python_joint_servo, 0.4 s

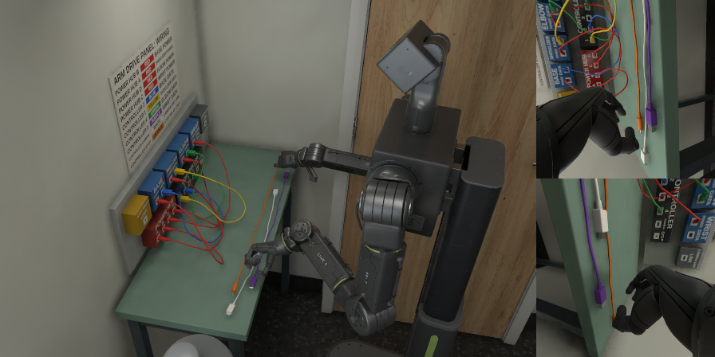R joints -3 24 -2 99 -9 -45 -20, 511 -397 897, 27 -68 -68, 93 38 0, 13, tips 14 22 90, 14 58 91, 5 37 62, -8 34 56, -18 34 49. L joints -6 10 -38 111 -48 -75 7, 417 144 898, 23 69 -68, -95 31 0, 13, tips 14 -21 90, 14 -57 92, 5 -36 62, -8 -34 56, -18 -33 50. Torso joints 856. Base. Camera 4 1033 1975, 30 -74 -60, -93 -38 0
right.servo_j([-0.057, 0.425, -0.031, 1.723, -0.152, -0.785, -0.356])
right.gripper.move(0.013)
right.move_thumb(0.014, 0.022, 0.090)
right.move_index(0.014, 0.058, 0.091)
right.move_middle(0.005, 0.037, 0.062)
right.move_ring(-0.008, 0.034, 0.056)
right.move_little(-0.018, 0.034, 0.049)
left.servo_j([-0.113, 0.169, -0.659, 1.929, -0.846, -1.309, 0.131])
left.gripper.move(0.013)
left.move_thumb(0.014, -0.021, 0.090)
left.move_index(0.014, -0.057, 0.092)
left.move_middle(0.005, -0.036, 0.062)
left.move_ring(-0.008, -0.034, 0.056)
left.move_little(-0.018, -0.033, 0.050)
torso.move(0.856)
base.move(0.000, 0.000, 0.000)

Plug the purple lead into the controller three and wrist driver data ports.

right.servo_j([-0.057, 0.412, -0.034, 1.693, -0.171, -0.757, -0.348])
right.move_ring(-0.009, 0.033, 0.056)
left.servo_j([-0.116, 0.166, -0.659, 1.895, -0.856, -1.288, 0.156])
left.move_index(0.014, -0.058, 0.092)
left.move_ring(-0.008, -0.034, 0.055)
